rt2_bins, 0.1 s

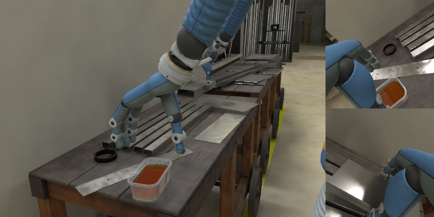R 799 -414 851, 4 2 -100, 99 -10 4, 93, tips 27 16 198, 37 136 200, 7 136 200, -22 136 194. L 634 410 859, 0 -1 -100, -100 4 0, 138, tips 27 7 198, 37 -157 200, 7 -156 199, -22 -158 194. Camera 262 1063 1167, 44 -85 -27, -89 -45 -4

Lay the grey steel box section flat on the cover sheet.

0 116 144 129 128 128 128 124 128 128 128 128 128 128 128 128 128 128 128 128 128 129 125 128 128 128 26 128 128 128 128 128 128 128 128 128 128 128 128
